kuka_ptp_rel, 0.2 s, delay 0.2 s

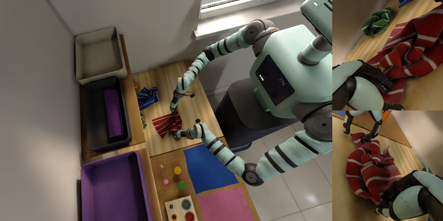R joints 28 34 -35 98 56 -70 27, 483 -138 44, 0 0 -100, 82 57 0, 0, tips 15 34 105, 18 49 105, 5 42 107. L joints 48 29 -67 89 39 -71 82, 492 45 18, 0 0 -100, -97 26 0, 30, tips 13 -18 105, 18 -60 106, 3 -60 105. Torso joints 299. Base. Camera 575 254 955, -4 -40 -92, -97 24 -7

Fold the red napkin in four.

L: PTP_REL {A1 0.05, A2 -0.38, A3 -0.12, A4 -1.05, A5 -0.31, A6 0.83, A7 -0.42}
L: GRIP(29.8)
